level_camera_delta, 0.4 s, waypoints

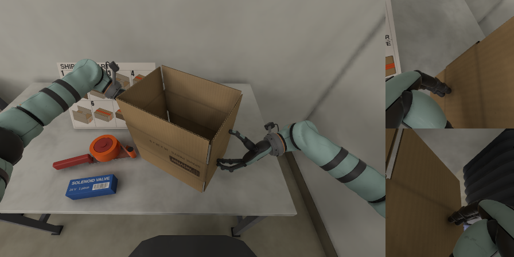R 94 394 257, -95 -23 21, -31 73 -61, 81, tips 13 -9 103, 17 83 106, 3 90 105. L -155 396 401, 67 32 -67, -33 -68 -66, 81, tips 13 11 103, 17 -83 106, 4 -89 106. Base. Head 0 45. Camera 620, 0 77 64, 100 0 0

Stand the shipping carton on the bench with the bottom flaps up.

R495498502500500500487t505503501i502491502m500501500 L505500496500500500489t508493502i502510502m500500500 B500514501
